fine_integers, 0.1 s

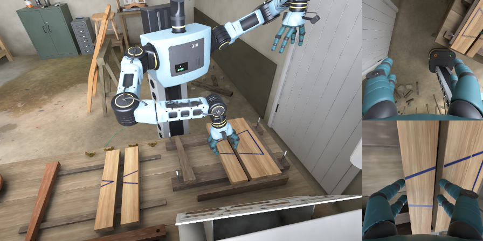R 468 -65 63, 9 22 -97, 37 90 23, 63, tips 19 -40 131, 19 39 131, -19 38 131, -19 -40 131. L 389 337 371, 0 0 -100, 0 -100 0, 112, tips 19 66 131, 19 -66 131, -19 -66 131, -19 66 131. Base. Camera 880 -508 676, -68 40 -62, 54 84 -6
46832,-6518,6320,6029,30182,3605,6282,1866,-4024,13126,1857,3878,13104,-1857,3825,13115,-1857,-4018,13082,38949,33730,37125,31407,12,-25,11170,1857,6610,13104,1857,-6610,13103,-1857,-6610,13103,-1857,6611,13102,0,0,0

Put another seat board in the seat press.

47446,-5074,6461,6021,30159,3645,6136,1865,-3902,13141,1857,3904,13097,-1857,3806,13098,-1857,-3909,13087,38963,33770,37109,31408,12,-12,11170,1857,6610,13104,1857,-6610,13103,-1857,-6610,13103,-1857,6611,13102,0,5,1
